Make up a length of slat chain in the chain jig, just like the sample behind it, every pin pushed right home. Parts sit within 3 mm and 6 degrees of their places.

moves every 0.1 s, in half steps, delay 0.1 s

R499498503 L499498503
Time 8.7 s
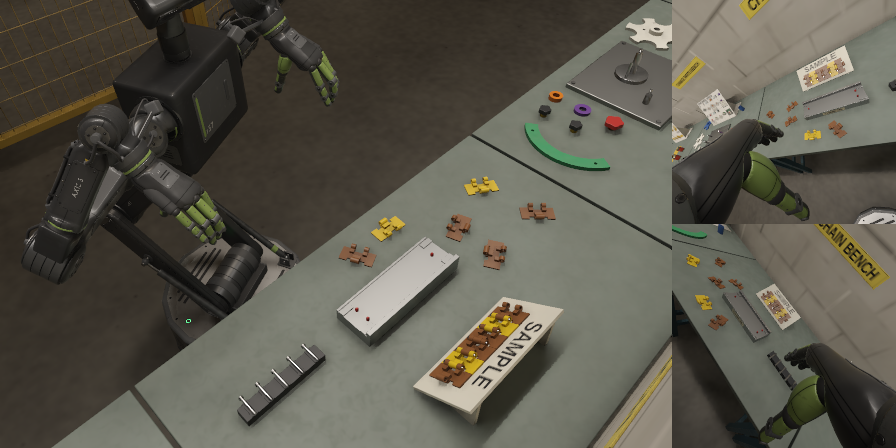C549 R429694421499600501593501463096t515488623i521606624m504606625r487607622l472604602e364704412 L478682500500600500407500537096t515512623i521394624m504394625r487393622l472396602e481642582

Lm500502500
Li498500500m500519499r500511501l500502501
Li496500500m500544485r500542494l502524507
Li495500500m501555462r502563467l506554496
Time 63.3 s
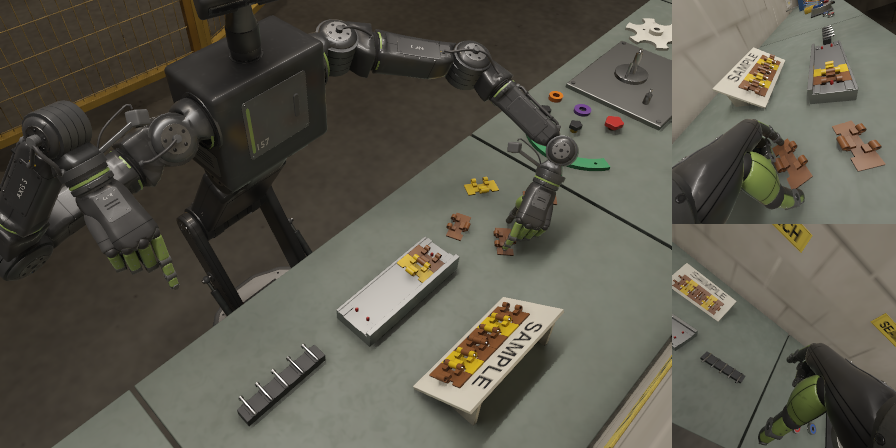C549 R427667378500600501570501429072t515488623i515606624m506544575r490540566l479539560e364678395 L596761468474596508528500596049t515497624i515410626m507456574r490460566l479461559e571692539

L503506501493500481500
hold
L499500503498500496500t500507500i500493500
Lt500514499i500486499
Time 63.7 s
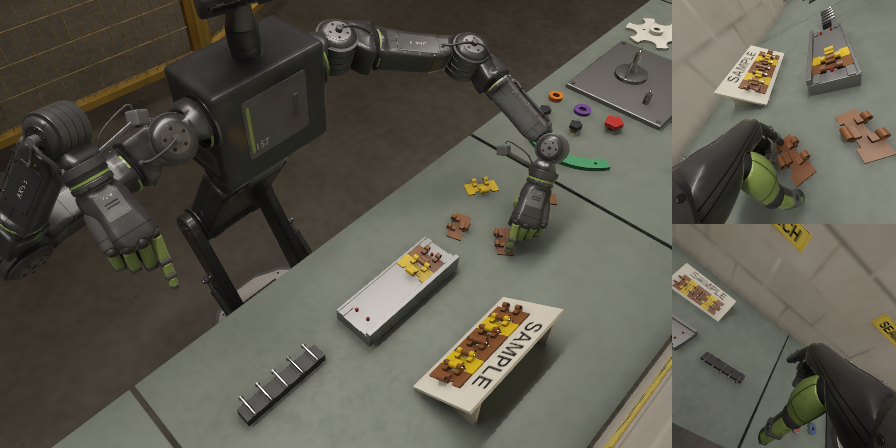C549 R427667378500600501570501429072t515488623i515606624m506544575r490540566l479539560e364678395 L597763468486599504528501596049t515497624i515410626m507456574r490460566l479461560e571690543

Lt500512499
hold
hold
hold
hold
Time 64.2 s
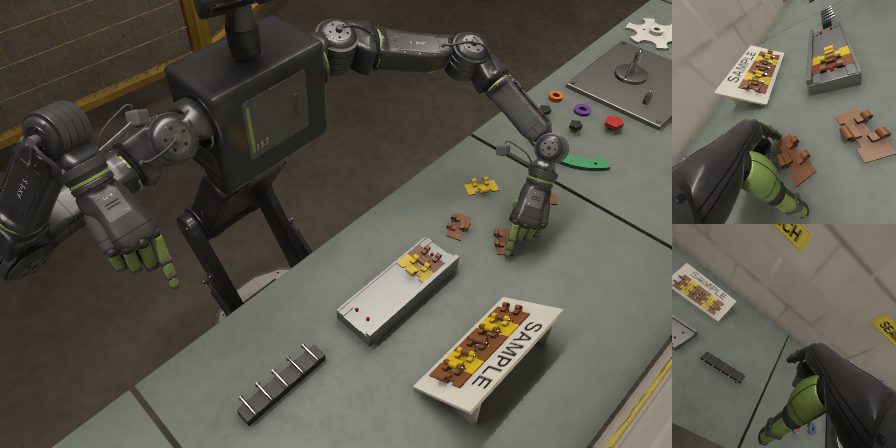C549 R427667378500600501570501429072t515488623i515606624m506544575r490540566l479539560e364678395 L597763468486599504528501596069t515511623i515396624m507456574r490460566l479461560e571690544

hold
hold
L498498501
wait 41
L499488503
L499476503
L501460502
L499450503
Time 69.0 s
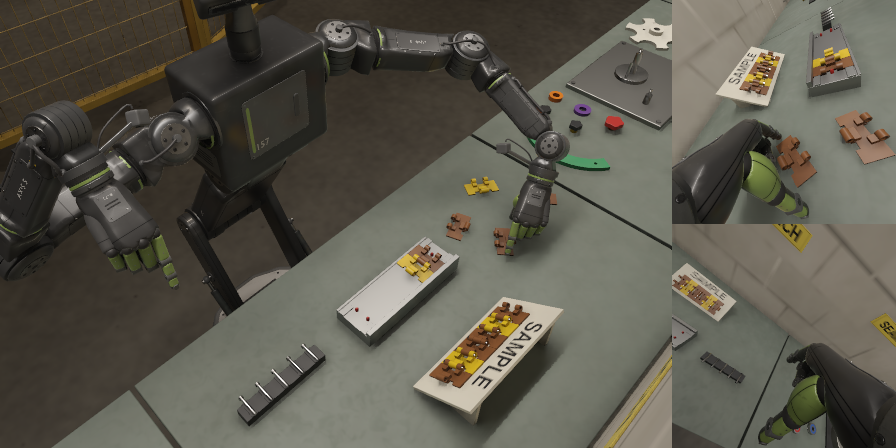C549 R427667378499600501570501429072t515488623i515606624m506544575r490540566l479539560e364678395 L597761468486599504528501596069t515511623i515396624m507456574r490460566l479461560e571689544

L498456501
L498470501
L500484500
hold
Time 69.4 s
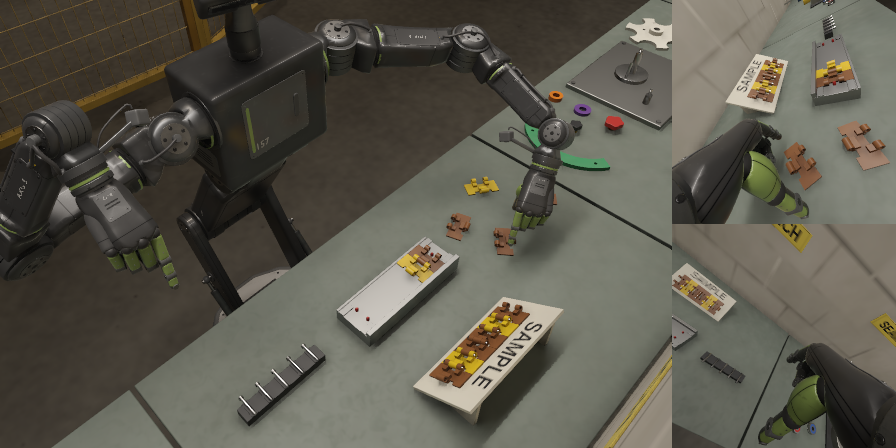C549 R427667378500600501570501429072t515488623i515606624m506544575r490540566l479539560e364678395 L597752468486599504528501596070t515511623i515396624m507456574r490460566l479461560e571686547

L498498501
hold
hold
L499498503
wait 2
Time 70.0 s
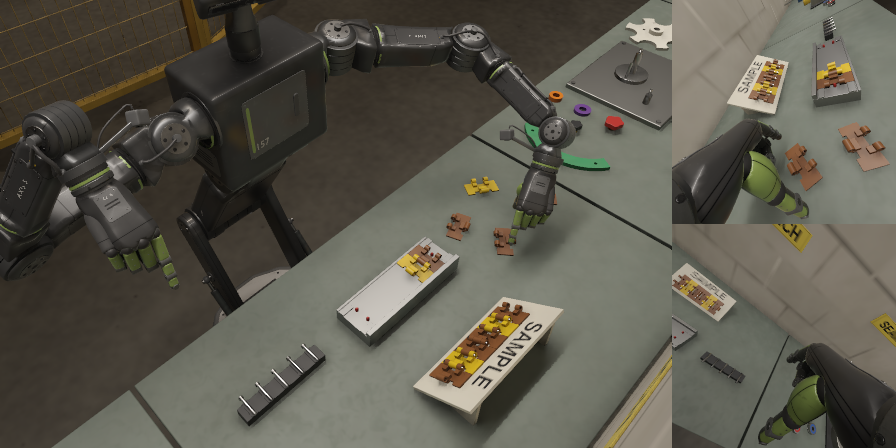C549 R427667378500600501570501429072t515488623i515606624m506544575r490540566l479539560e364678395 L597752468486599504528501596070t515511623i515396624m507456574r490460566l479461560e571686547

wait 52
L499486503500498500500
L503474507502492499500t500498501i500502501
L512466521501476497500
L521466534498458496500t500495501i500505501
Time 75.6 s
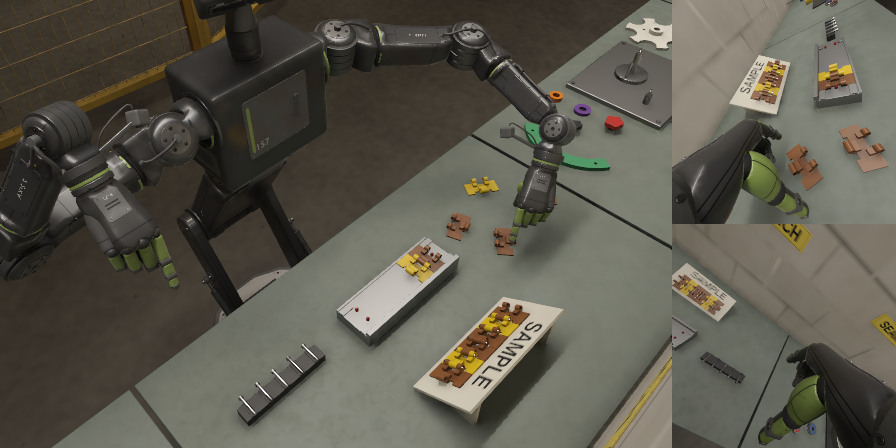C549 R427667377499600501570501429072t515488623i515606624m506544575r490540566l479539560e364678395 L597749468486599504526500597069t515510624i515396624m507456574r490460566l479461560e571684548

L530478548499442494500t500494502i500507502m500500499l500500499e479474572
L534490557501432493500t500496500i500502500m499500500l500501500e474474575
L536496560500428496500t500498500i500499499e471480569
L538498559500428496500t500493500i500504499
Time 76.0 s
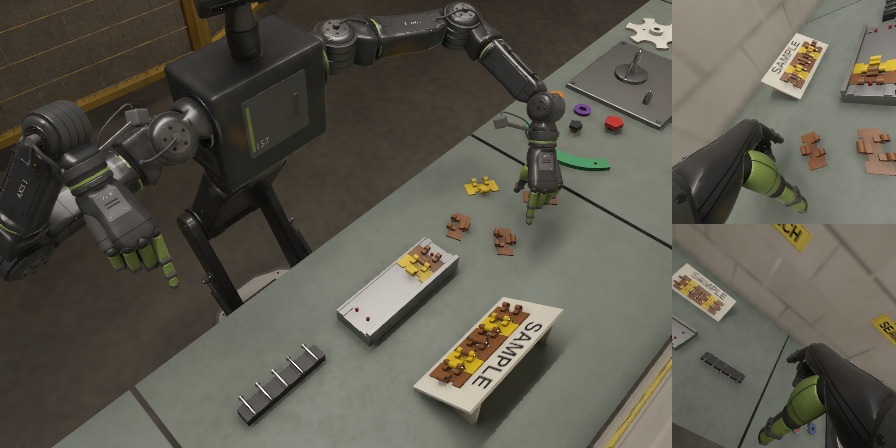C549 R427667378500600501570501429072t515488623i515606624m506544575r490540566l479539560e364678395 L604745478490599499486500599059t515505625i515405627m506456574r490460566l479461559e567679562

L539498557502428495500t500501500i500497499
L536498556505426496500t500502499i500496498m501500500l500499500
L536498556505426496500t500496499i500503499
L537498558506426495500t500497500i500503500m500500499r500500499l501499499
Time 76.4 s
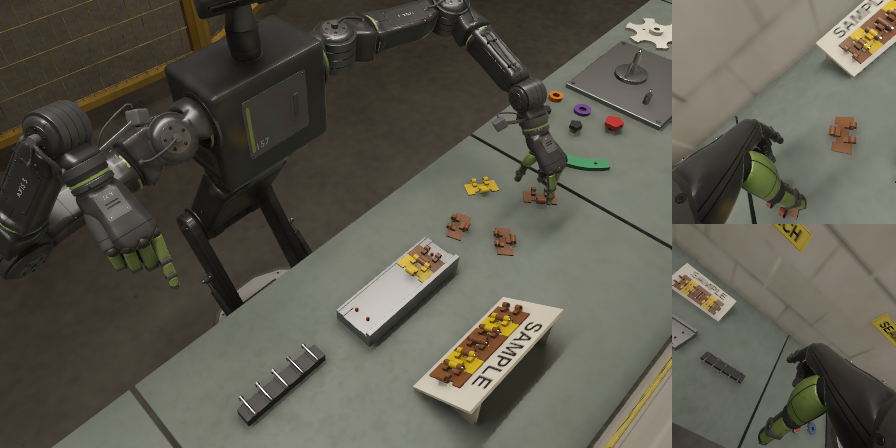C549 R427667378499600501570501429072t515488623i515606624m506544575r490540566l479539560e364678395 L612745490495600496437500577059t515503625i515404626m506456574r490460566l478461560e562677573

L537500558506426495500t500499499i500503500m500501500r500500501l501500500
L537508553505428497500t500491500i500509500
L530532543505442497500t500498500i500503500r499500500
L521554530504460498500t500498500i500502500r500500499
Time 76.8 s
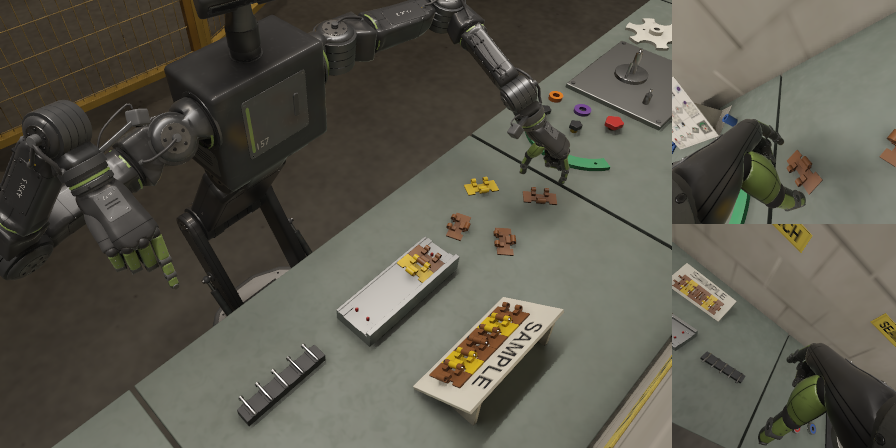C549 R427667378500600501570501429072t515488623i515606624m506544575r490540566l479539560e364678395 L620746502499600498406500534050t515498625i515410626m506457574r490460566l479461559e561677575

L511554517503478501500t500498500i500503500m500499500r500500499
L503536507t500498499i500503499
L499516503502498499500t500498500i500503500
Lt500497500i500502500
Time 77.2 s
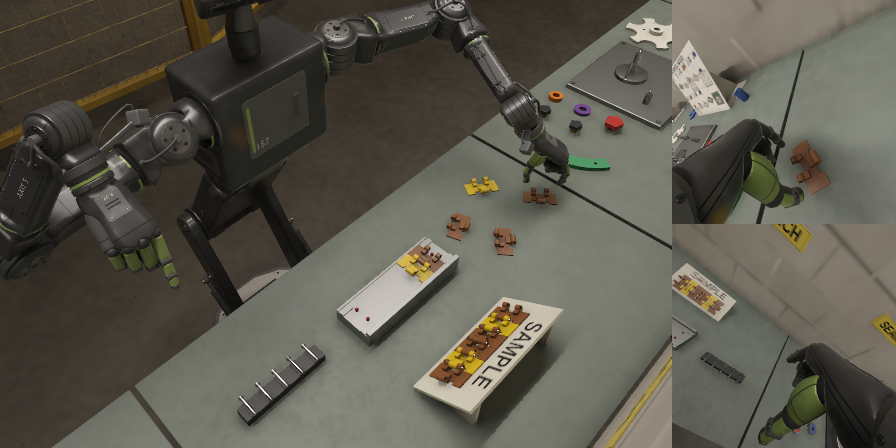C549 R428667378499600501570501429072t515488623i515606624m506544575r490540566l479539560e364678395 L624756506499600500401499515043t515494625i515415626m506456574r490460566l479461560e563680571

Lt500499500i500503500
Lt500494500i500507500m500500498r500500499l500500499
Lt500499500i500501500m500501500r500500501l500501500
Lt500494500i500504500m500500499r500500499l500500499
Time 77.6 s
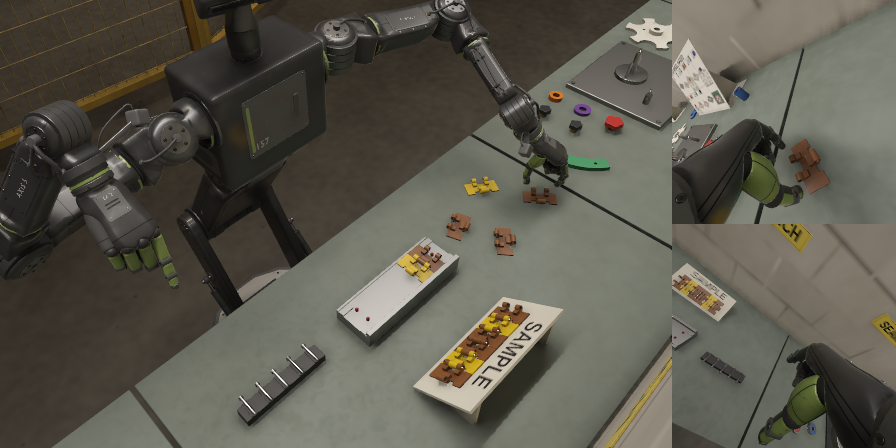C549 R427667378500600501570501429072t515488623i515606624m506544575r490540566l479539560e364678395 L624757506500600500401500514039t515491625i515419625m506456574r490460565l479461559e563680571

Lt500500499i500496500m500500501r500500501l500500501
L498498501t500501500
Lt500502500
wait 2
L497498499
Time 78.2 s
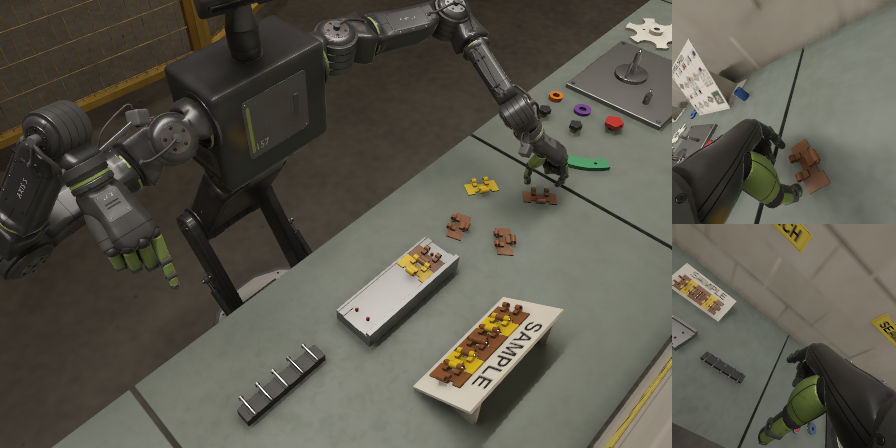C549 R427667378499600501570501429072t515488623i515606624m506544575r490540566l479539560e364678395 L624757506500600500401500514038t515490624i515417626m506456574r490460566l479461560e563680571

hold
hold
hold
L498504501
L498512501
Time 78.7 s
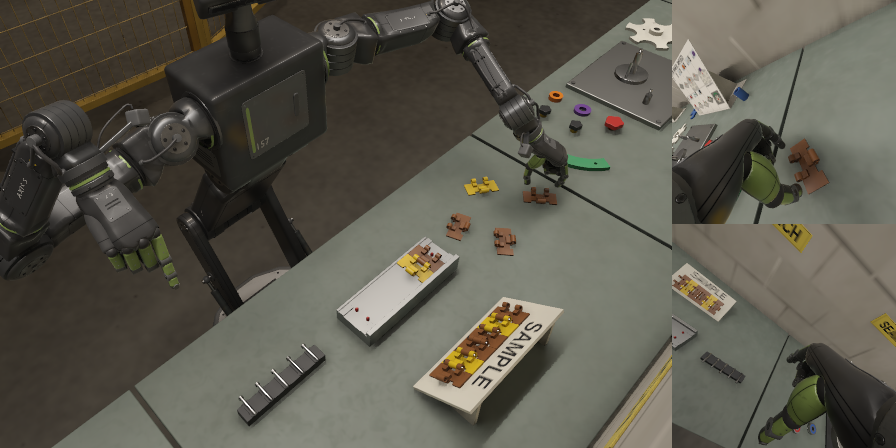C549 R427667378499600501570501429072t515488623i515606624m506544575r490540566l479539560e364678395 L623757506500600500401500515038t515490624i515417626m506456574r490460566l479461560e563680571

L499518503e504500494
L499522503e504498494
L500518500
L498514501t500494500i500506500
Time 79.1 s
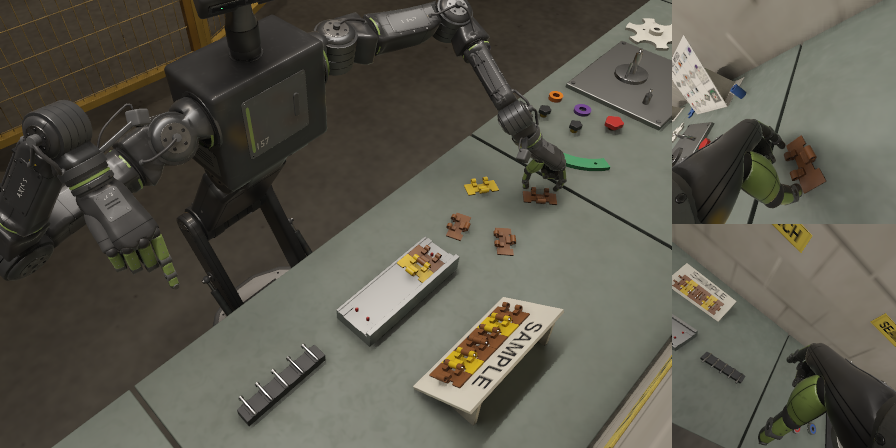C549 R427667378500600501570501429072t515488623i515606624m506544575r490540566l479539560e364678395 L623761506500600500401500515038t515490624i515417626m506456574r490460566l479461560e564680570

L498508501t500488500i500512500
L498502501t500488500i500512500
Lt500498500i500503500
Lt501494499i501505499m500500498r500500498l500500498
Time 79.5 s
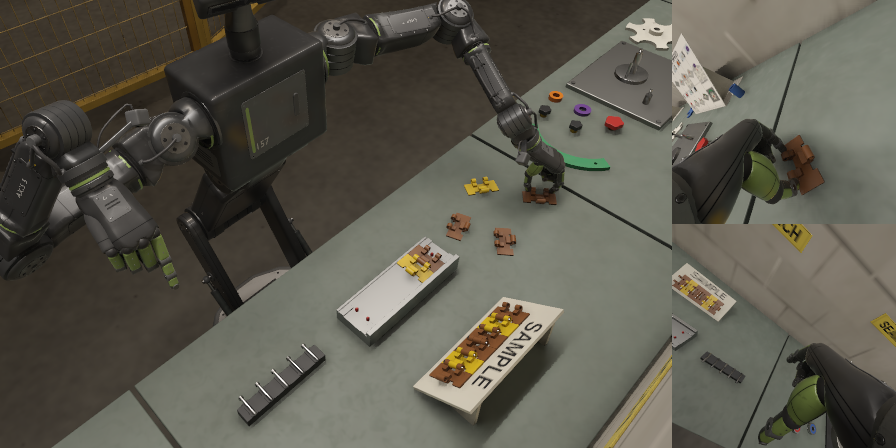C549 R427667378500600501570501429072t515488623i515606624m506544575r490540566l479539560e364678395 L623763506500600500401500515025t515481625i515426626m506456574r490460566l479461560e564681569

Lt501489498i501510498m500500497r500500497l501500497
Lt501487497i501512497m500500497r500500497
L499496503t501484497i501515497m500500497r500500497l501499497
L499490503t501484497m500500497r500500497
L498480501m500500497r500500497l500500498
L497470499m500500497r500500497l500500498
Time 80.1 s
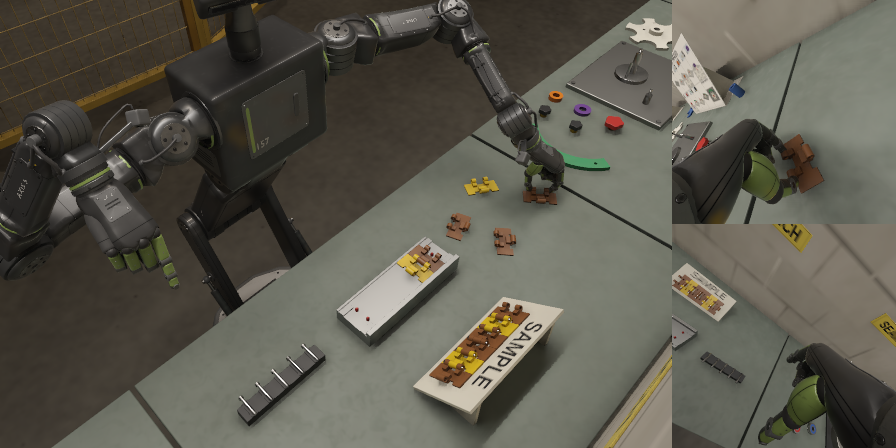C549 R427667378499600501570501429072t515488623i515606624m506544575r490540566l479539560e364678395 L623762506500600500401500514021t515479624i515428625m506456570r490460562l479460556e564680569

L496448497
L488430493498502501500i502515497m500500497r500499497l500499498
L460432473500508500500
L431446449500514500500m500500497l500499498
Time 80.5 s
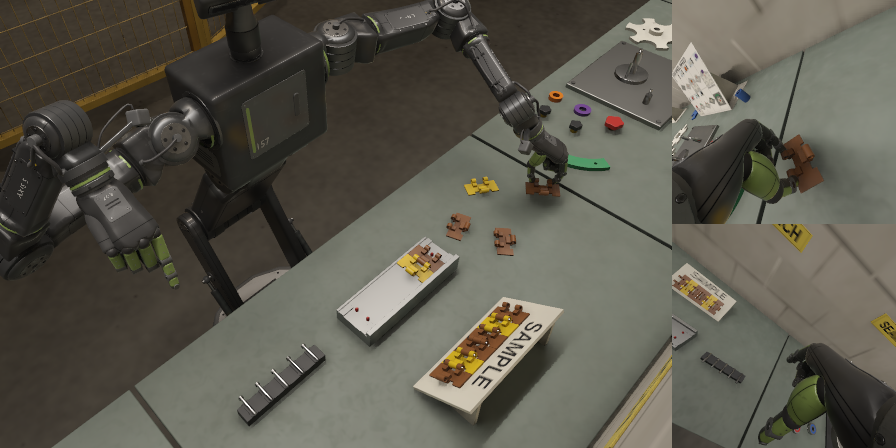C549 R427667378499600501570501429072t515488623i515606624m506544575r490540566l479539560e364678395 L622752505500600500401500515021t515478624i515428625m506456566r490460559l479460553e562678572

L412468434500518500500m500499498r500499499
L405488428500520500500
L403498425500520500500e519502466
L403500423500520500500t500485497r499499499l500499499e524498457
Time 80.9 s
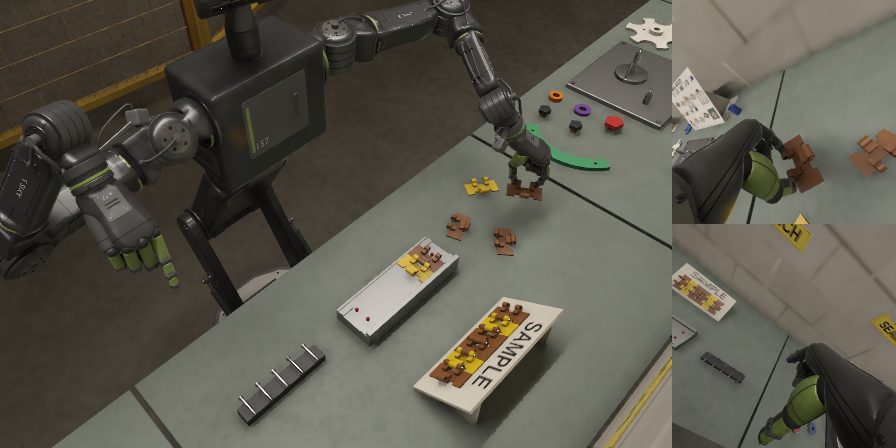C549 R427667378499600501570501429072t515488623i515606624m506544575r490540566l479539560e364678395 L605745492500600500404501527022t515478624i515428625m506455563r490459557l478459552e563678571

L403498425500520500500
L402500427501520502500
L402500426499520503500
L402498426498520501500e524508422
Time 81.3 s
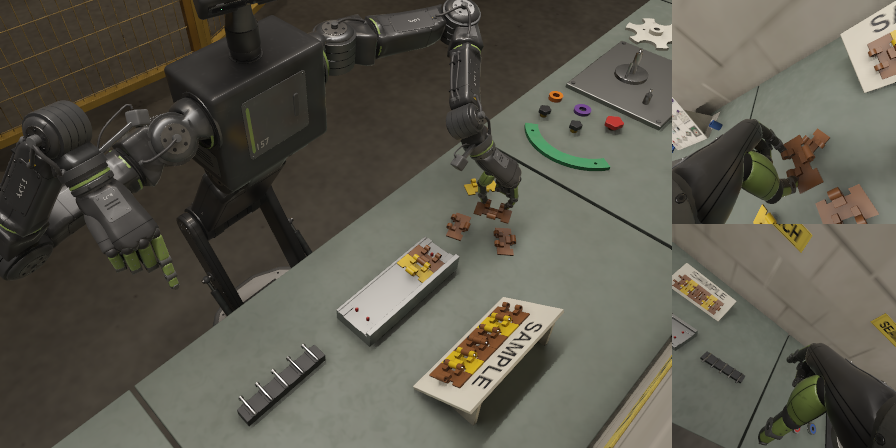C549 R427667378499600501570501429072t515488623i515606624m506544575r490540566l479539560e364678395 L584745476501600500409500541022t514478624i515428625m506455563r490458556l478458551e568678561

L402498427500520500500e523504409
L402498427501520502500
L402500427501520502500
L402498427498518501500
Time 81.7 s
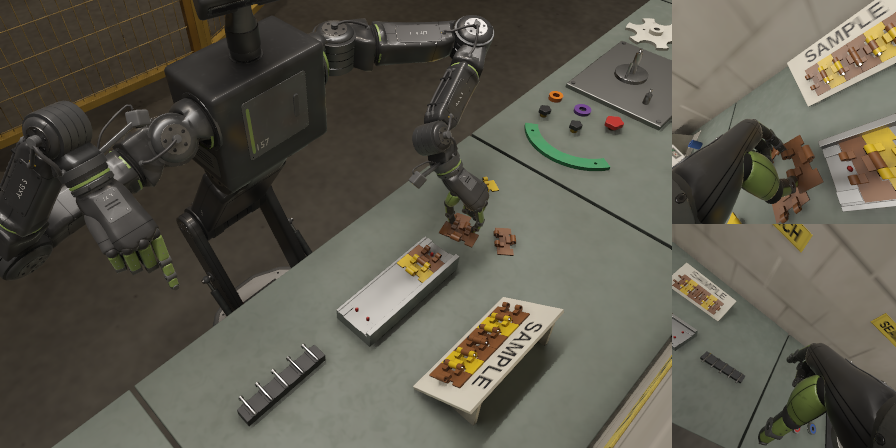C549 R427668377499600501570501429072t515488623i515606624m506544575r490540566l479539560e364678395 L563745459500600500416500554022t514478624i515428625m506455563r490458556l478458551e573680542

L402498427498518501500e495514389
L406498430500520500500e486510389
L419504439500518500500e482508404
L435512454498514501500
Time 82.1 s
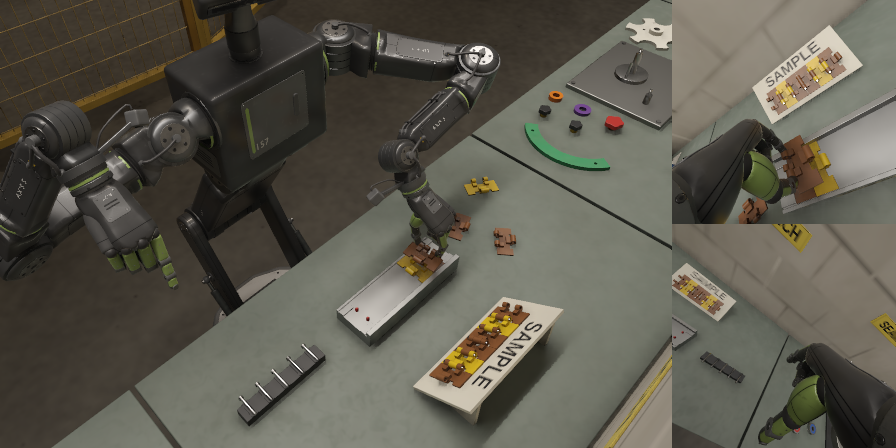C549 R427667377500600501570501429072t515488623i515606624m506544575r490540566l479539560e364678395 L542745443500600500425500566022t514478624i515428625m506455563r490458556l478458551e572683518

L461516474
L481516489498504501500
L495512498
hold
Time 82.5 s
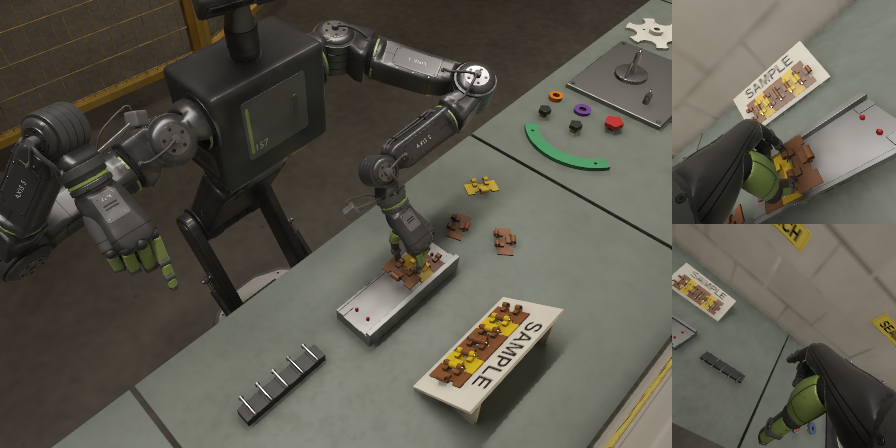C549 R427668377500600501570501428072t515488623i515606624m506544575r490540566l479539560e364678395 L532748436500600500429500571022t514478624i515428625m506455563r490458556l478458551e568687507

L499498503500500500500
hold
hold
hold
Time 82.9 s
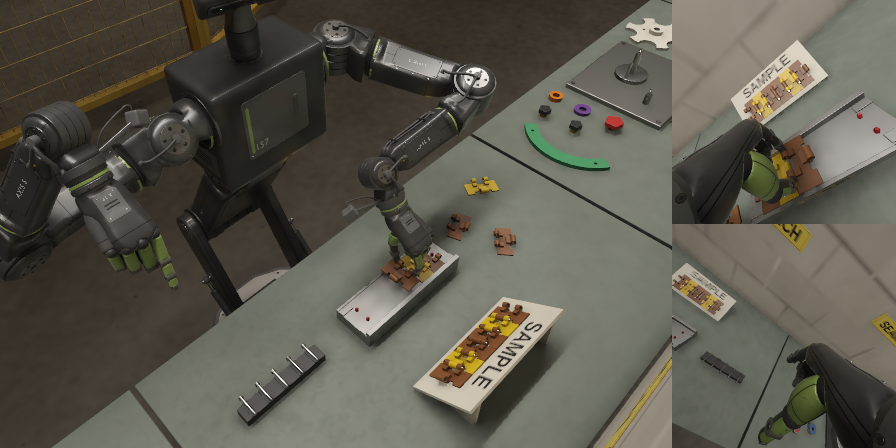C549 R427667377500600501570501429072t515488623i515606624m506544575r490540566l479539560e364678395 L532749436500600500430500571022t514478624i515428625m506455563r490458556l478458551e568687507

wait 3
L502498504
hold
L502498504
hold
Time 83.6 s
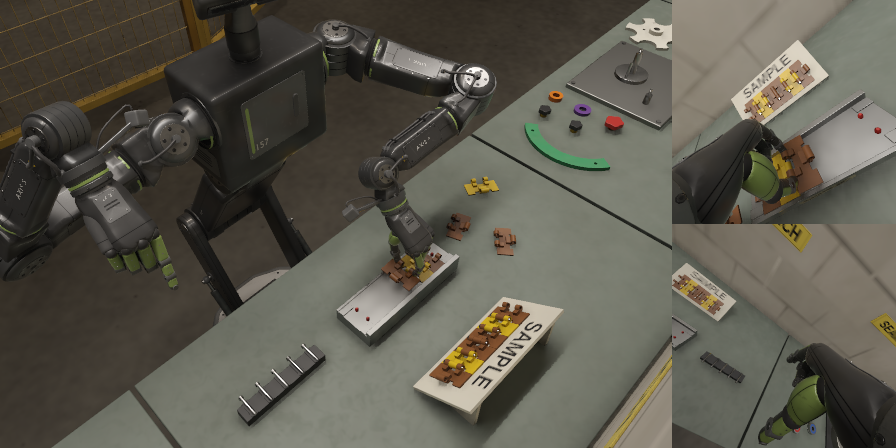C549 R427668377500600501570501429072t515488623i515606624m506544575r490540566l479539560e364678395 L532749436500600500430500571022t514478624i515428625m506455563r490458556l478458551e568687507

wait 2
L501506502500498500500
L501516502500496500500
L504516503
L507510501t502485497m500500499r500499500
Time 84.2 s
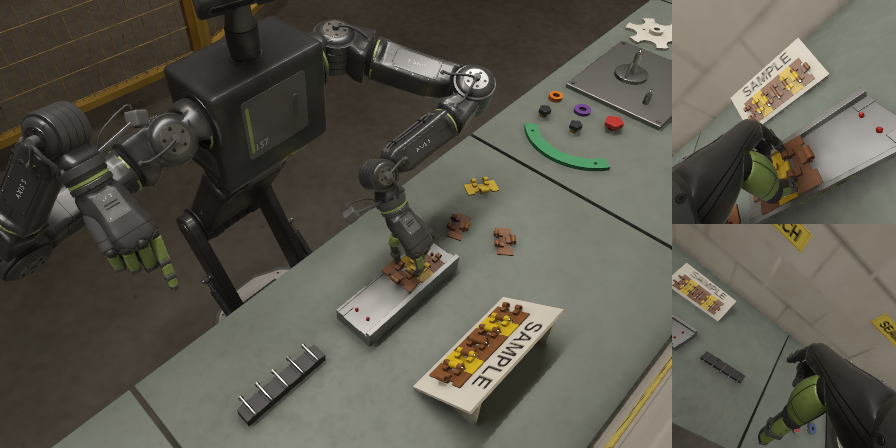C549 R427667377500600501570501429072t515488623i515606624m506544575r490540566l479539560e364678395 L532751436500600500429500570022t514478624i515428625m506455563r490458556l478458551e568688507

L511508504
L511508508
L509506509
L506504508
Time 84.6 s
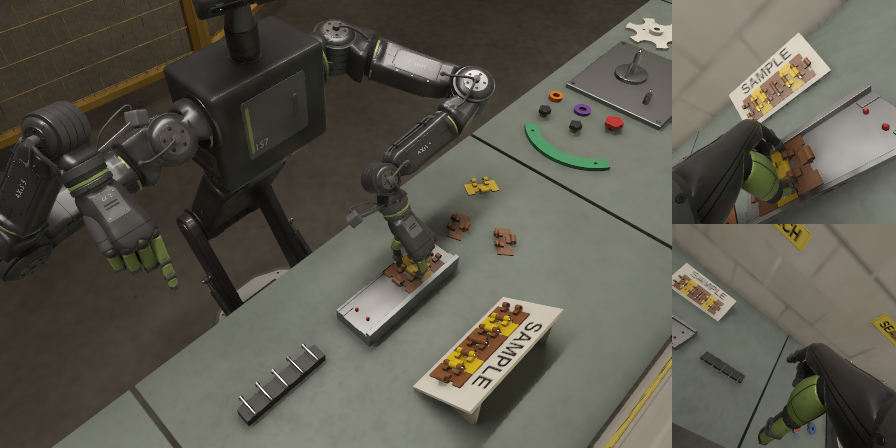C549 R427667377500600501570501429072t515488623i515606624m506544575r490540566l479539560e364678395 L534753436500600500428500570022t514479624i515429625m506455562r490457556l478458551e568689508

L505504506
L504504505
L502500504
hold
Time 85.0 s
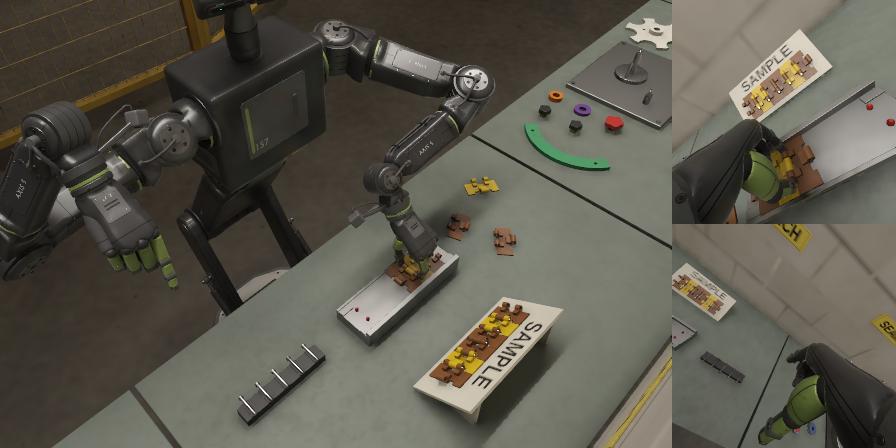C549 R427668377500600501570501429072t515488623i515606624m506544575r490540566l479539560e364678395 L535755437500600500428500570022t514479624i515429625m506455562r490457556l478458551e569690510

hold
hold
L502498504500502500500
hold
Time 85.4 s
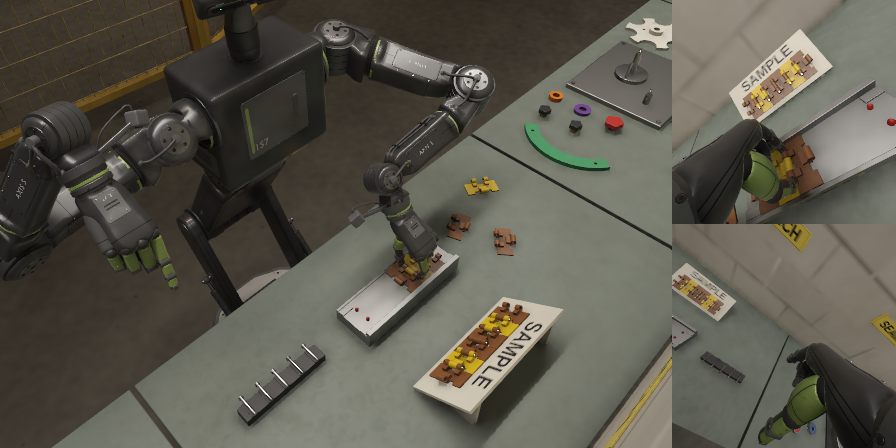C549 R427668377500600501570501429072t515488623i515606624m506544575r490540566l479539560e364678395 L535755437500600500429500570022t514479624i515429625m506455562r490457556l478458551e569690510

hold
hold
Lt501492499i500507499
Lt500499500i500500501
L499500503t500502500i500498500
